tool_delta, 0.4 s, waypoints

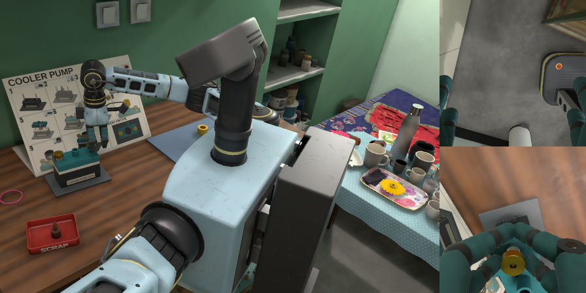R -291 694 1020, 0 100 1, 34 1 -94, 0, tips 18 -4 130, 19 7 130, -19 18 131, -19 -18 131. L -400 590 313, 0 100 0, 44 0 90, 112, tips 19 66 131, 19 -66 131, -19 -66 131, -19 66 131. Base. Camera 811, 6 55 84, 99 -11 0

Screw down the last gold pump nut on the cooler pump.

R498508501499501551500t500509496i500486493m500484495r500516494 L500501500500500500500 B500500500
